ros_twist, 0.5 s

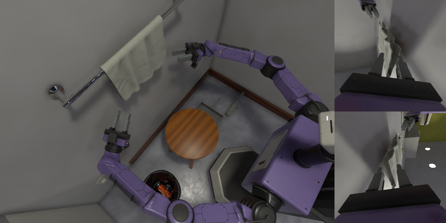R 698 -93 948, 30 89 34, -95 32 0, 36. L 691 285 951, 34 -87 34, 93 36 0, 36. Camera 330 378 1642, 30 -28 -91, -78 -63 -6

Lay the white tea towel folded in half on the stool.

right_twist: {linear: {x: 0.021, y: 0.084, z: 0.040}, angular: {x: 0.00, y: 0.00, z: 0.00}}
right_gripper: {position: 0.036}
left_twist: {linear: {x: 0.023, y: -0.075, z: 0.047}, angular: {x: 0.00, y: 0.00, z: 0.00}}
left_gripper: {position: 0.036}
